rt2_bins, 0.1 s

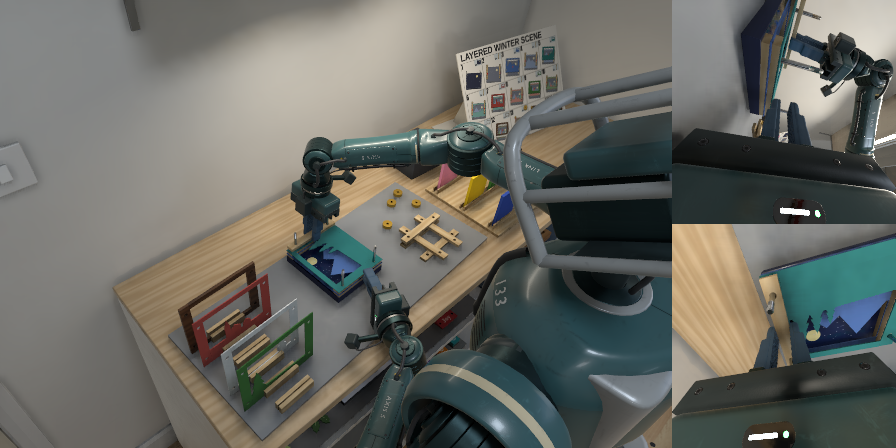R 603 -82 864, 0 10 -99, -100 5 0, 17. L 419 -68 867, 86 -50 -5, 6 0 100, 12. Base. Camera 9 515 1694, 48 -55 -69, -73 -68 3

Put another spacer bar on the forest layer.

0 128 128 128 128 128 128 227 128 128 128 128 128 128 228 128 128 128
